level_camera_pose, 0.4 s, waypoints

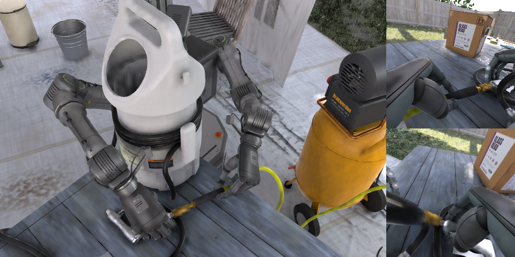R -75 853 464, 28 93 24, 52 7 -85, 23, tips 9 30 147, 24 71 149, 4 71 148, -15 70 144, -33 69 129. L 77 840 546, -65 71 -28, -31 9 95, 4, tips 17 -40 147, 19 -70 149, 8 -53 74, -12 -51 67, -26 -49 60. Camera 1667, 0 72 69, 100 0 0
R481713366528593524552507415023t500500500i500500500m500500500r500500500l500500500 L519710386435571472469509595004t500500500i500500500m500500500r500500500l500500500

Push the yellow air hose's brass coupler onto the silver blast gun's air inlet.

R477713365522595520549507413008t513543483i500477490m501489495r500496499l500499500 L515713384433569472471510595000t506461481i508540478l501500500
